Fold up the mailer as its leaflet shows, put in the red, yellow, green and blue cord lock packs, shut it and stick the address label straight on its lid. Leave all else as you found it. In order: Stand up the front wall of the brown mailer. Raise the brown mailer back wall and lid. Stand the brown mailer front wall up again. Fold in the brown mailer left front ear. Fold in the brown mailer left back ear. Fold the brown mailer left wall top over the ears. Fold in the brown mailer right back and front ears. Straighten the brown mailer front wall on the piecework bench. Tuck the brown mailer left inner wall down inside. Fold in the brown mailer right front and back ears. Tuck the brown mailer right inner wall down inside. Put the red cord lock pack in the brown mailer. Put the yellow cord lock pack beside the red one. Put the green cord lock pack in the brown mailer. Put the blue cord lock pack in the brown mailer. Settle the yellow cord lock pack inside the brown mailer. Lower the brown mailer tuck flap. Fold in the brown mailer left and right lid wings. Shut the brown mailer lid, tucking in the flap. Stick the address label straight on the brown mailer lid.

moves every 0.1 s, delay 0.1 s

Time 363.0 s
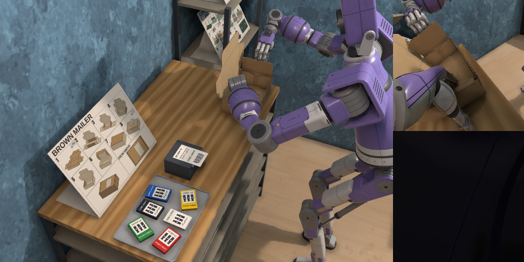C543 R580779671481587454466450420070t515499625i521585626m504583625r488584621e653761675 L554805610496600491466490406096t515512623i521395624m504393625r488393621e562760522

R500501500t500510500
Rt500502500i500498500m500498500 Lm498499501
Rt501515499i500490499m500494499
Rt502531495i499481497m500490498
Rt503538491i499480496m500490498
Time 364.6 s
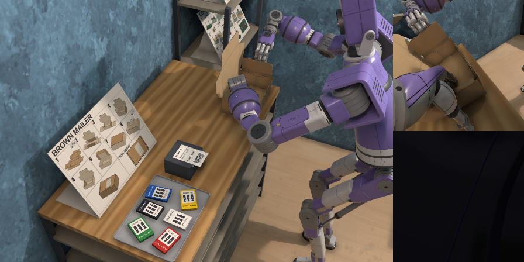C543 R580779669480587454467450420056t515511625i521582626m504583625r488583621e654762675 L554805610496600491466490406096t515512623i521395624m504393625r488393621e562760522

R494504489
R493505489
R493506488
R493508488m501499500 Lm498499502
R494510489i500502500
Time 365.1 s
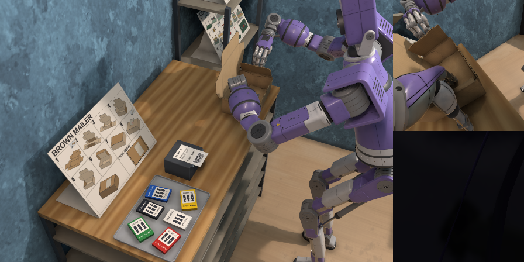C543 R577780663480587454467450420055t515511625i521580625m503582625r488583621e653764673 L554806610496599491466490407096t515512623i521395624m504393624r488393621e562760522

R495511491i500503500
R495512492501500499500
R496510494502500499500i501504500
hold
Ri500501500
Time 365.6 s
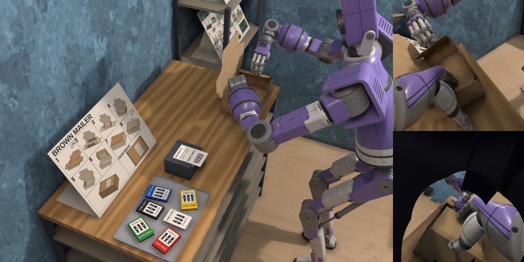C543 R575785658481587455466451419056t515511625i521582625m504582625r488583621e653767671 L554805610496600491466490407096t515512623i521395624m504393625r488393621e562760522

Ri500499500 Lm499500501
hold
R499503500m499501501
R499508498501500499500i500499500
R498511497502500499500
R499511498503500499500
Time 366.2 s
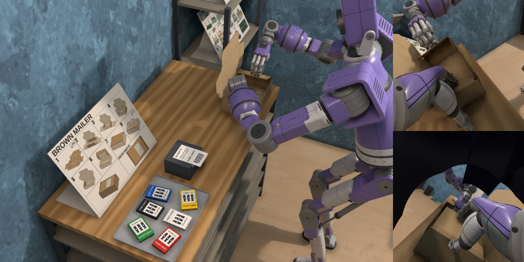C543 R575787658481588456466452419056t515511625i521582625m504582626r488583621e653767670 L554806610496600491466490406096t515512623i521395624m504393625r488393621e562760522

R499511499503500499500
R499511500502500499500
R498509500501500499500t501504499i499498500m501498499r500495500
Rt501507499i499496500m501496499r500494500
hold
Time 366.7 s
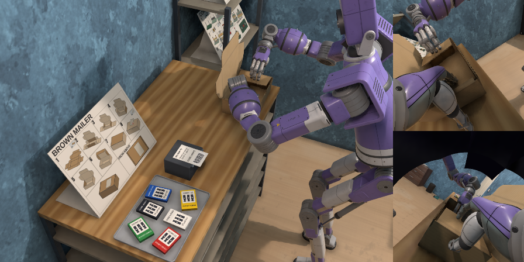C543 R574792657483590459465456417057t515511625i521582625m504584626r488582621e653768669 L554806610496600491466490406096t515512623i521395624m504393625r488393621e562760522

Rt500507500i500496500m500496500r500497500
Rt500508500i500496500m500496500 Lm498499501
Rr500498500
R499501500t500505500i500498500m500498500
Rt500503500i501500500m500499500
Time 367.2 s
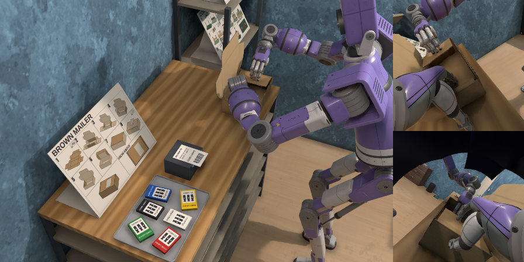C543 R574792657483590459465456417051t515513624i521578626m504580625r488576621e653768669 L554806610496599491466490406096t515512623i521395624m504393625r488393621e562760522

R499503499502500499500t500502500i500501500
R498507498505500498500
R498509498506500497500t500501500
R498510498506500497500m500501500
R498510498506500498500
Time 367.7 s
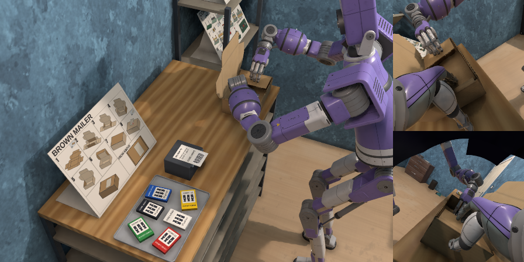C543 R574794657485592465464462415052t515513624i521578625m504580625r488575621e653768670 L554806610496599491466490406096t515512623i521395624m504393625r488393621e562760522

R499509499505500498500i500501500
R499507500503500498500
R499505500t500501500
hold
Rr500501500
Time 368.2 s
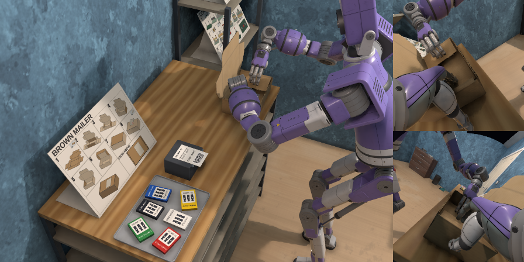C543 R574797657488595472463469412053t515512624i521580625m504581625r488575621e653768670 L554806610496599491466490406096t515512623i521395624m504393625r488393621e562760522

Ri500499500
R500503501501500499500t500507500i500496500m500498500r500499500
R500504502502500499500r500499500
R499504503503500498500t501508499i500495499m500497499
R499504503503499498500i500494499m500496499r500498500 Lm498500501
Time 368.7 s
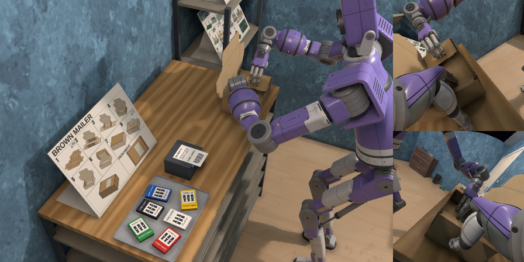C543 R574798657488595473463470412050t515514625i521579626m504580625r488576621e653768670 L554806610496600491466490406096t515512623i521395624m504393625r488393621e562760522

R500504502
R500503501501500500500t500505500i500495500
R499502501i500495500m500498500r500498500
hold
Rt499505499i500494499m500497500r500498500 Lm499500501
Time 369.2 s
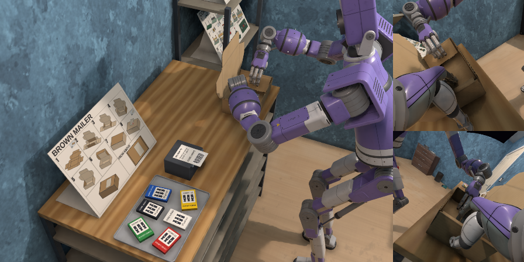C543 R574799658490597476463474411043t516519624i521576625m504577625r488574621e653767670 L554806610496599491466490407096t515512623i521395624m504393625r488393621e562760522

Rr500498500
Rr500498500
Rr500498500
R500502501501500499500i500496500r500497499
R500503503502500498500
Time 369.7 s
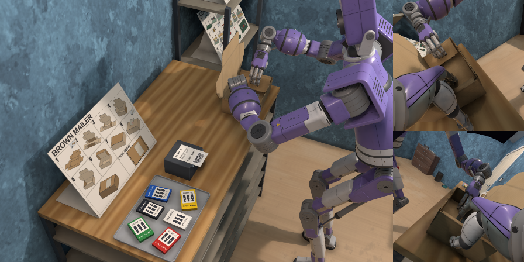C543 R574799658490597476463474411041t515519624i521574625m504575625r488572622e653767670 L554806610496599491466490406096t515512623i521395624m504393625r488393621e562760522

R500504504504500498500t499505500i500496500m500498500
R500505504504500498500i500496499
R500504503503500499500t500503500i500495499m500498500r500499500 Lm498501502
Rt500503499m500498500r500499500
Rt501504500i500496500m500498500r500501501
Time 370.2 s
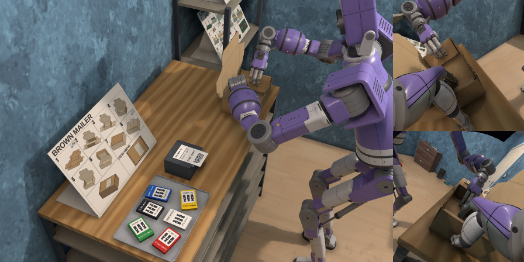C543 R575800659492598482463480409034t514524624i521572625m504573625r488571621e653767671 L554806610496599491466490406096t515512623i521395624m504393625r488393621e562760522

Rt501504500i500496500m500498500r500500501
Rt501505500i500495500m500497500
Rt501507499i500493499m500496500r500499500
Rt501509498i500492498m500495499r500498499 Lm499500501
Rt501510498i500491498m500495499
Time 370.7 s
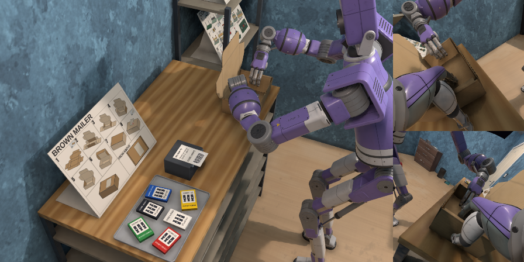C543 R575801659492598482463481409029t515526624i521570625m504571625r488571622e653767671 L554805610496600491466490406096t515512623i521395624m504393625r488393621e562760522

R500502501501500499500t501511497
R500503502503500498500t501512497i499493499
R500503501504500498500t501513497i499493499m500497500
R500504501504500499500t501512497i499492498m500496499
Rt502513497i500491498m500496499r500499500
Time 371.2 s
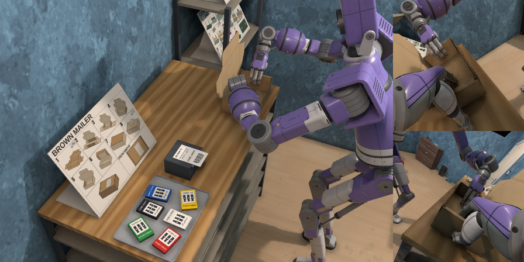C543 R575801660495599486462485409019t515531623i521565625m504566624r488569621e653766671 L554805610496600491466490406096t515512623i521395624m504393625r488393621e562760522

R500503500501500499500t502514496i500490497m500495499
Rt502515496i500489497
Rt502516495i499488497m500494499r500499500 Lm498500501
Rt502518494i499487496m500494498
R500505501501500499500t502519493i500486496m500493498r500498500
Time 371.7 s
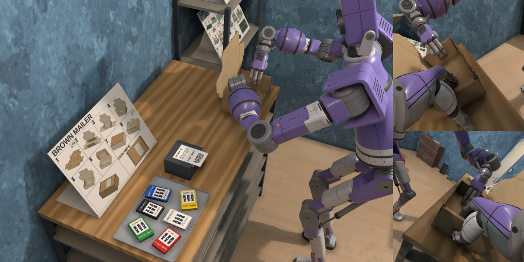C543 R575801660495599489462488408017t515532623i521564625m504565625r488568621e653766671 L554806610496600491466490406096t515512623i521395624m504393625r488393621e562760522

R500507502502500499500t503520493
R500508502503500498500t503521492i500486495r500498500
R501509502504500498500t503522492i499485495m501492497r500498500
hold
R501509503t503524491i499483495r500498500 Lm499501502
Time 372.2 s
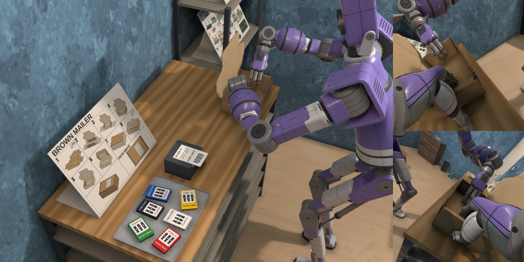C543 R575801661496600493462492408016t515533623i521564625m504564624r488565621e653766672 L554806610496599491466490406096t515512623i521395624m504392625r488393621e562760522

hold
Rt503525490i499482494m500491497r500497499 Lm499502502
hold
Lm499502501
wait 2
R501508502
R501507502 Lm500502501
R501505502
R500504502
R500503502 Lm499502502
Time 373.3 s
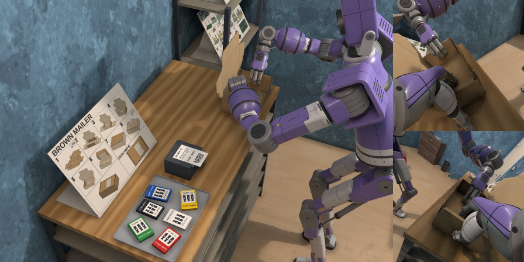C543 R575801661496600493462492408016t515533623i522564625m504564625r488564621e653766672 L554806610496600491466490406096t515512623i521395624m504393625r488393621e562760522

R501502502
R501501501
R500500501
hold
hold
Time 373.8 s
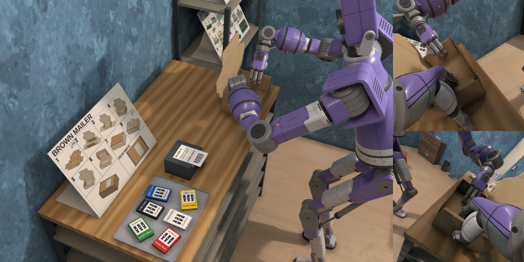C543 R575801661497600493462493408015t515534623i522563625m504563624r488564621e653765672 L554806610496600491466490406096t515512623i521395624m504393625r488393621e562760522

hold
hold
hold
hold
hold
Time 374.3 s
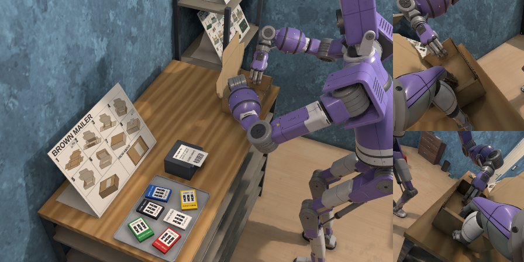C543 R575801661497600493462493408014t515534623i522562625m504563624r488563620e653765672 L554806610496599491466490406096t515512623i521395624m504393625r488393621e562760522

hold
hold
hold
Lm498502502
Rt503533484i498479491m500490496r500498500
